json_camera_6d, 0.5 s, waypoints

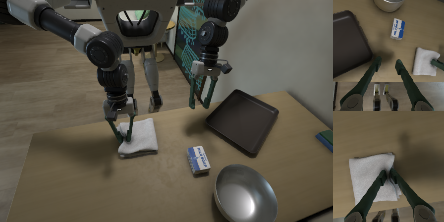R -163 105 622, 1 87 50, -97 13 -20, 11. L 129 -26 630, -10 91 40, -95 3 -31, 45. Camera 1429, 7 -68 -73
{"right": {"position": [-0.163, 0.105, 0.622], "rotation": [0.237, 0.483, -0.843, -0.971, 0.127, -0.200], "gripper": 0.011}, "left": {"position": [0.129, -0.026, 0.630], "rotation": [0.292, 0.410, -0.864, -0.951, 0.027, -0.309], "gripper": 0.045}}

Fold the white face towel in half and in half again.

{"right": {"position": [-0.181, 0.087, 0.596], "rotation": [0.237, 0.484, -0.843, -0.972, 0.127, -0.200], "gripper": 0.046}, "left": {"position": [0.118, -0.022, 0.627], "rotation": [0.292, 0.410, -0.864, -0.951, 0.027, -0.309], "gripper": 0.045}}
